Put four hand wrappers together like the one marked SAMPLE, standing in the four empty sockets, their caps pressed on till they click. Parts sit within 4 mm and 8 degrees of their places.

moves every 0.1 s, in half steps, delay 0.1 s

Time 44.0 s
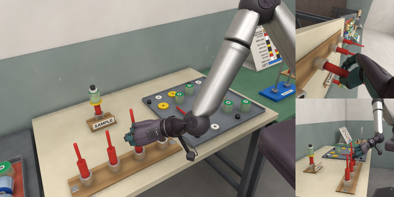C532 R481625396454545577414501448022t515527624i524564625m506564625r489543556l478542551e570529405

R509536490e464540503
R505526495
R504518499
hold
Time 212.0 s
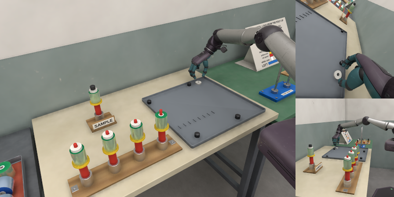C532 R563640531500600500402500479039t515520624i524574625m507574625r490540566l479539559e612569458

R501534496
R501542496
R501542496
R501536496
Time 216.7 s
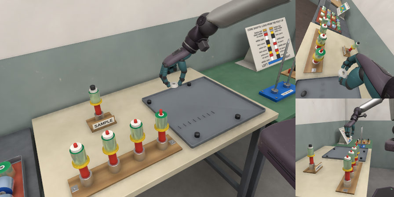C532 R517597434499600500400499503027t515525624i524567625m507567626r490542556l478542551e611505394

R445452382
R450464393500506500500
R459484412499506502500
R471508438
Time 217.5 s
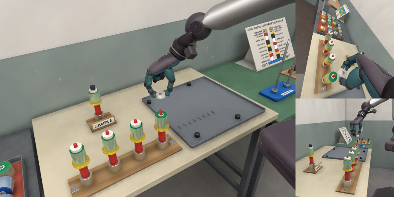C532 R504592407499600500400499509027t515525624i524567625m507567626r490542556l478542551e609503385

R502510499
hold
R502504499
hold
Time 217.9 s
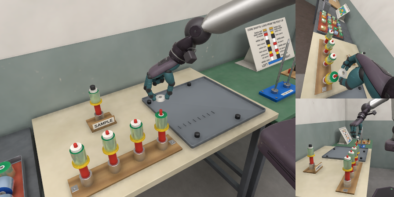C532 R503594407499600500400499509027t515525624i524567625m507567626r490542556l478542551e608504385

R502502501
hold
Rt499508499m500495498r500501500
hold
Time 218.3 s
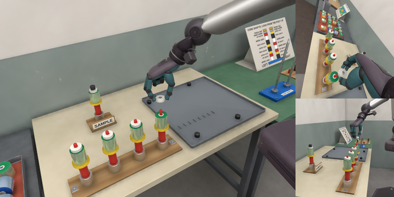C532 R503594407499600500400499509027t515525624i524567625m507567626r490542556l478542551e608504386

R502498499
hold
hold
Rt501509498
hold
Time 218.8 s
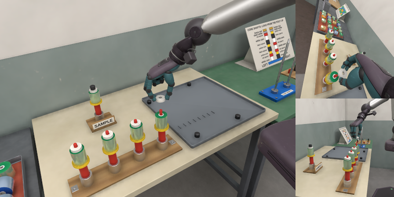C532 R503594407499600500400499509027t514524625i524566625m507567625r490543556l478542551e608504386

hold
R504500501
hold
hold
R502498499
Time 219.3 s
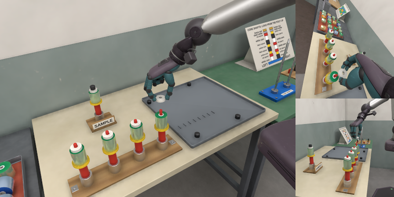C532 R503595408499600500400499509027t514524624i524566625m507567625r490543556l478542551e608504386

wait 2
R502506499501500498500
R502518499
R501534498
R501546498
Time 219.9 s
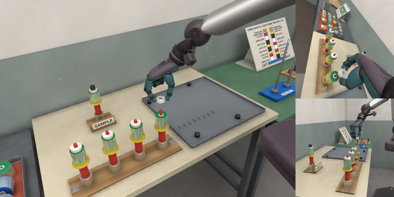C532 R503596407500600500400500509027t514524624i524566625m507567625r490543556l478542551e607504386

R501548498
R501540498
R502528499t502509498
R502520499
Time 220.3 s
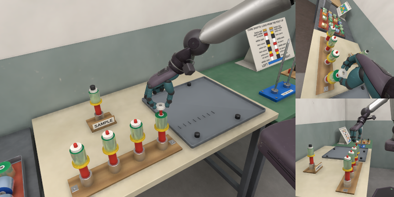C532 R503603407500600500400500509027t514524624i524566625m507567625r490543556l478542551e604505388

R502512499500500500500
R502510499
hold
hold
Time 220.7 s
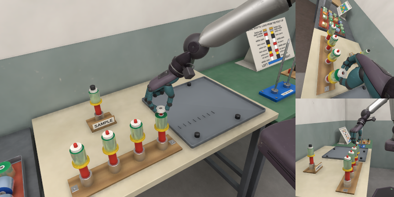C532 R503605407500600500400500509027t515525624i524567625m507567625r490543556l478542551e603505389

hold
hold
R502510499
R502520499
R502524499
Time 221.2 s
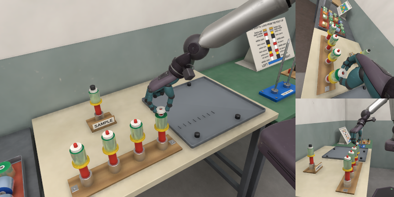C532 R503606407500600500400500509027t515525624i524567625m507567625r490543556l478542551e603505389

R502522499
hold
hold
hold
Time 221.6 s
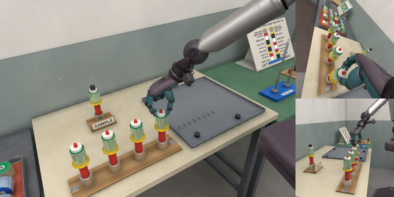C532 R503610407500600500400500509027t515524624i524567625m507567625r490543556l478542551e601506390

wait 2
Rt500507499i500498500m500497499
R502498499500502500500t500502500i500499500m500499500
R502496501t500499500i500501500m500501500
R502494501t500497500i500503500m500503500
R502484499t500495500i500505500m500505500
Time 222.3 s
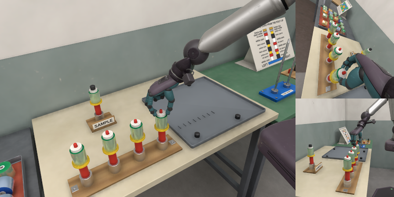C532 R503610407500600500400500510030t515523625i524568625m507568625r490543556l478542551e601506390

R502468499500498500500i500506500m500506500r500499502l500498504
R507444498500492500500t500498500i500504500r500498506l500499503e525490484
R516428502500486500500m500502500r500499504l501498506e537488485
R545440516500478500500l501500503e552486491
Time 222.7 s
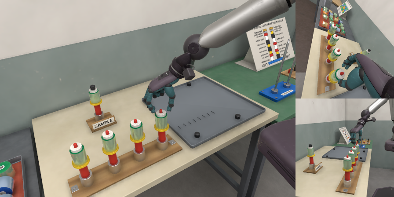C532 R504605407500600500400500508040t515519625i524574625m507574625r490541560l478541554e603505389

R577466529500470500500r500500502l500500503
R601512540500466500500l500500502
R607550539499464502500r500500502
R606578537499462502500r500500502
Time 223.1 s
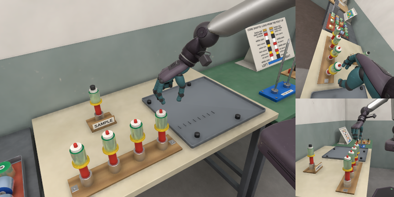C532 R515600411500600500400500493040t515519625i524574625m507574625r490541563l478540558e611503388

R601594533500462500500r500500502l500500501
R597604532500462500500r500500502
R592612529500462500500
R578614525500466500500r500499501l501499501
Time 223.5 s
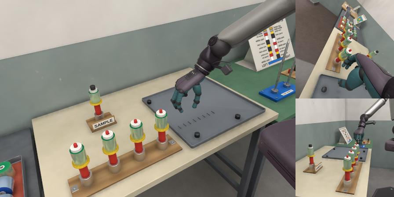C532 R530615417500600500404500473040t515519625i524574625m507574625r490541565l478540559e614504396

R563610519500468500500r500499501e488542598
R542596511500476500500e484542589
R526580505500482500500
R515562500
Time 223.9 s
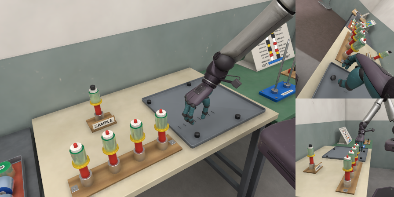C532 R539632420500600500409500458040t515519625i524574625m507574625r490540566l479539560e613510411

R507546498500494500500
R505530497
R502520499
hold
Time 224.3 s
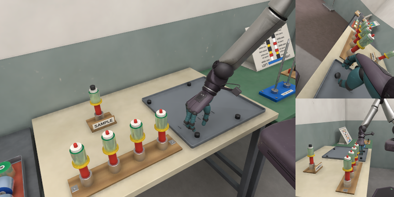C532 R540639420500600500411500455040t515519625i524574625m507574625r490540566l479539560e611515419

hold
hold
hold
R502506499t500506500i500495500m500495500
R504518501t501510498i499496499m500496499r500500499l500500499
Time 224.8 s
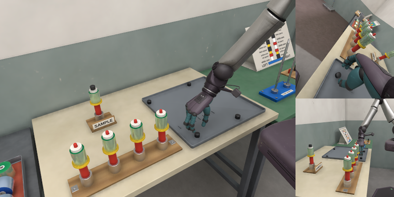C532 R540640420500600500411500455039t515519625i524574625m507574625r490540566l479539560e611516421

R504532501t500504500i500496500m500496500r500500501l500501500
R504540501t501511498i499495499m499495499r500500499l500500499
R502540501t500498501i500499501m500499501r500500501l500500501
R502534501t500508498i500496499m500496499r500500499l500500499
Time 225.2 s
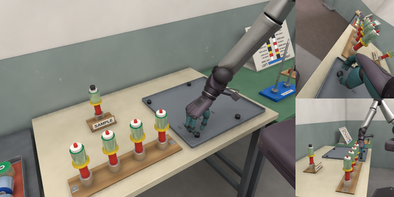C532 R540645421500600500411500455023t516529624i523567625m506568625r490540566l479539559e610519424

R502524499t499495501i501502501m500502501r500500501l500500501
R502516499
R502510499
Ri500501500
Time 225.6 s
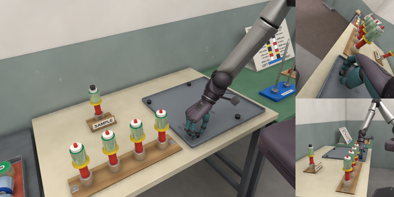C532 R540649421500600500411500455027t515526624i524568626m506569626r490540566l478539560e609523429

hold
Rl500500499
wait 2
R501498498t500505500i500494500m500494500
R499498498
R499498498502502501500t500505500i500494500m500494500
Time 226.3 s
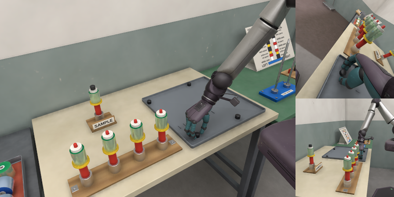C532 R540650421500600500411500455027t515526624i524568626m506568626r490540566l478539559e609523430

Rt500505500i500494500m500494500
Ri500494500m500494500
R502498499500502500500t500501499i499498499m500498499
Rt501508497i499497498m500497497r500500499
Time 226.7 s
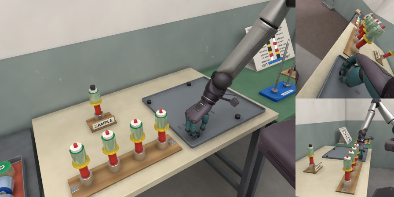C532 R540649421500600500410500456016t515530625i524561626m506561626r490540566l478539559e609523430

Rt502516495i498494497m500495496r500500497l501500497
R502492499t502519494i499492497m500493496
R502482499499502502500r500500497
R502464499m500493498r500500497l501501497
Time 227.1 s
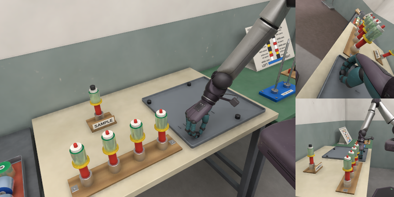C532 R540649421500600500410500456014t515532624i524561625m506561625r490540564l479539557e609523429

R502446499r500500497e506458448
R499422496500504500500r500500497
R494398492r500500497l500500498
R485376488500506500500
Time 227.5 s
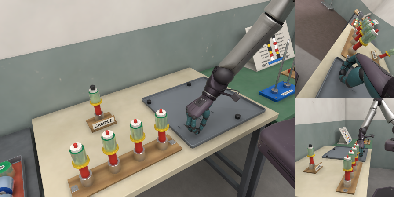C532 R540642421500600500410500457014t515532624i524561625m507561625r490540561l479540554e611518423

R475362485500508500500m499492497r500501497l500500498
R461360477500508500500
R446362471500508500500
R427374462500508500500r499501499l500501499
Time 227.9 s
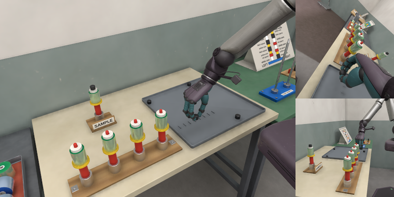C532 R536623419500600500408500461014t515532624i524561625m506561625r491541557l479540552e614507404

R411388455500508500500
R394410447500508500500
R383430444500508500500t501516495m500493497r500501499l500501500
R374448439500508500500
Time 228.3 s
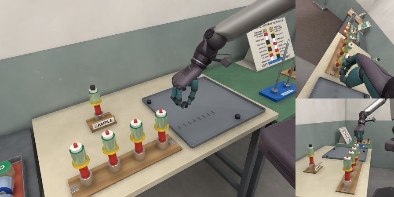C532 R523605413500600500407500464014t515532624i524561625m506560625r490542557l479541551e614504394

R368462436499508502500
R365468433499508502500
R365472431499508502500
R363472430499508502500
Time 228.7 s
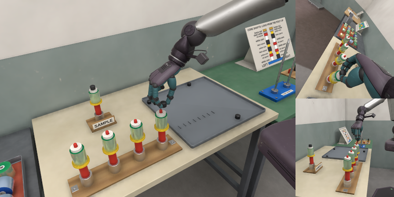C532 R503598403501600500405501468014t515532624i524561625m506561625r490542556l478542551e604506395

R364474428499508502500
R362474428499508502500
R362474430499508502500e392548463
R361474432502508501500e389556458
